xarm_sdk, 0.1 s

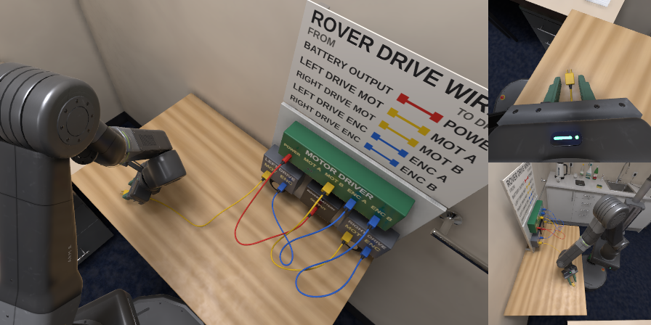R 424 -226 37, 40 51 -77, 78 -62 0, 34. Camera -67 -296 843, 45 -30 -84, -47 -88 6
arm.set_servo_cartesian([424.0, -226.3, 36.7, -179.7, -40.1, 51.3])
arm.set_gripper_position(261)

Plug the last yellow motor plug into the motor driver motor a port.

arm.set_servo_cartesian([427.5, -223.3, 23.5, -180.1, -40.0, 53.3])
